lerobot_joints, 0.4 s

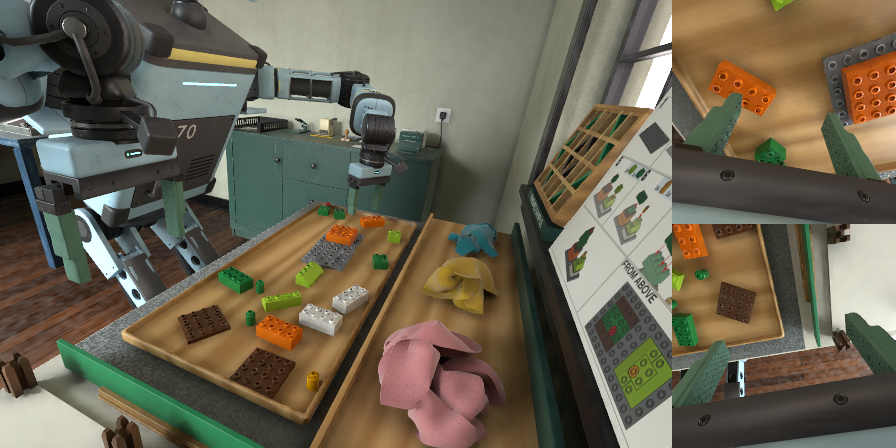R joints 90 81 -52 121 91 -101 39, 395 -409 189, 0 0 -100, 1 -100 0, 110. L joints 119 38 -106 101 91 -76 33, 496 180 68, -6 0 -100, -49 -87 3, 77. Torso joints 390. Base. Camera 721 -639 373, -32 86 -39, 93 37 7
{"right_j1.pos": 90.0, "right_j2.pos": 80.8, "right_j3.pos": -52.1, "right_j4.pos": 121.5, "right_j5.pos": 91.5, "right_j6.pos": -100.9, "right_j7.pos": 38.9, "right_grip.pos": 100, "left_j1.pos": 119.5, "left_j2.pos": 37.6, "left_j3.pos": -105.9, "left_j4.pos": 100.9, "left_j5.pos": 91.2, "left_j6.pos": -76.2, "left_j7.pos": 33.1, "left_grip.pos": 70, "t1.pos": 390.1, "forward.pos": 0.0, "left.pos": 0.0, "turn_left.pos": 0.0}

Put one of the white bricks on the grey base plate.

{"right_j1.pos": 90.4, "right_j2.pos": 80.8, "right_j3.pos": -51.8, "right_j4.pos": 121.5, "right_j5.pos": 91.7, "right_j6.pos": -101.3, "right_j7.pos": 39.0, "right_grip.pos": 100, "left_j1.pos": 120.8, "left_j2.pos": 42.2, "left_j3.pos": -107.9, "left_j4.pos": 100.6, "left_j5.pos": 89.0, "left_j6.pos": -74.1, "left_j7.pos": 13.2, "left_grip.pos": 70, "t1.pos": 387.5, "forward.pos": 0.0, "left.pos": 0.0, "turn_left.pos": 0.0}
